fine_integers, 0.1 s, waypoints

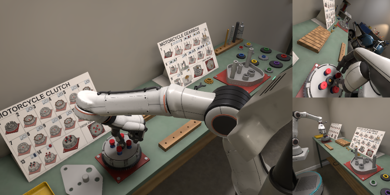R 467 278 967, 0 0 -100, 19 -98 0, 28, tips 18 39 176, 36 87 179, 8 89 178, -14 61 83, -31 59 76. Base. Camera -198 437 1727, 74 -26 -63, -34 -94 -1
46670,27816,96684,31239,3059,50,2784,1845,3893,17608,3620,8734,17851,823,8879,17762,-1398,6067,8338,-3134,5881,7562,0,0,0

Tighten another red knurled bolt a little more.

46637,27844,97323,31156,3716,44,3330,2057,3850,17603,3462,9354,17757,821,9126,17766,-1405,6058,8536,-3081,5698,7923,7,-5,0
